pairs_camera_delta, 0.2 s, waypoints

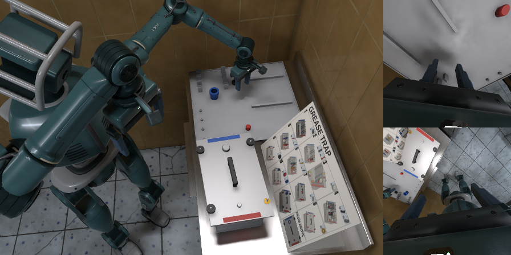R -110 7 709, 7 56 83, -59 69 -41, 110. L 220 -186 1382, 7 56 82, -76 57 -32, 43. Base. Camera 1144, -7 -56 -83

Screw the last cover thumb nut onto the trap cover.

R: position x=+0 y=+0 z=+0 | L: position x=+1 y=-14 z=+20 rotation rx=-0.5 ry=-4.9 rz=-7.5 | base forward=+0 left=+0 turn_left=+0.0
